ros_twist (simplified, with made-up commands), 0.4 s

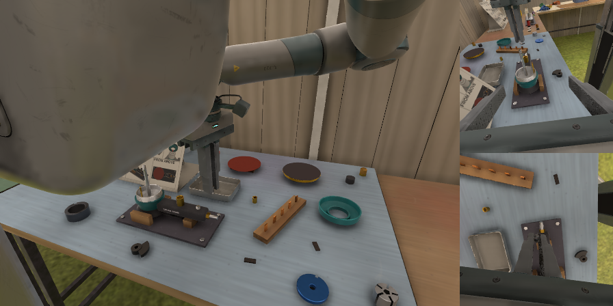R 325 7 123, 0 -1 -100, -96 27 0, 11. L 272 307 129, 0 -91 -41, -100 0 0, 128. Base. Camera -105 -228 431, 83 36 -42, 38 -92 -2

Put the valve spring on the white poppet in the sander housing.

right_twist: {linear: {x: -0.026, y: 0.134, z: -0.033}, angular: {x: 0.01, y: 0.00, z: 0.30}}
right_gripper: {position: 0.009}
left_twist: {linear: {x: 0.000, y: 0.000, z: 0.000}, angular: {x: 0.00, y: 0.00, z: 0.00}}
left_gripper: {position: 0.128}
cmd_vel: {linear: {x: 0.000, y: 0.000}, angular: {z: 0.000}}
